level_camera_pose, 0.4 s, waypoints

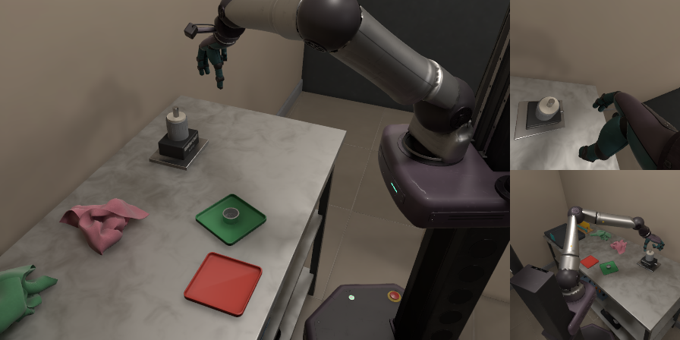R -106 533 1098, 0 100 0, -50 0 86, 79, tips 15 0 124, 24 93 125, 6 94 125, -10 40 67, -21 39 60. Base. Camera 766, 1 61 79, 100 -2 0
R473633524500600500450500586079t500500500i500500500m500500500r500500500l500500500 B500500500

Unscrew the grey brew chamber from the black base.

R449639520500600500482500598079i500500501m500501500
